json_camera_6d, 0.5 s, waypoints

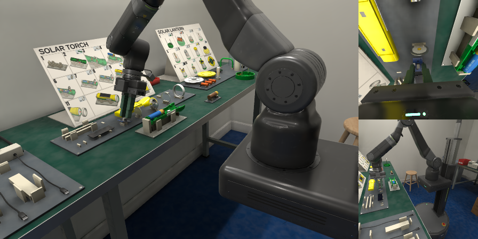R -187 -19 874, -18 98 10, 80 21 -56, 18. Base. Camera 370, -5 -91 -41
{"arm": {"position": [-0.187, -0.019, 0.874], "rotation": [0.569, 0.025, 0.822, 0.802, 0.206, -0.561], "gripper": 0.018}, "base": [0.000, 0.000, 0.000]}

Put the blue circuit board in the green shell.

{"arm": {"position": [-0.189, -0.011, 0.874], "rotation": [0.569, 0.025, 0.822, 0.802, 0.206, -0.561], "gripper": 0.018}, "base": [0.000, 0.000, 0.000]}
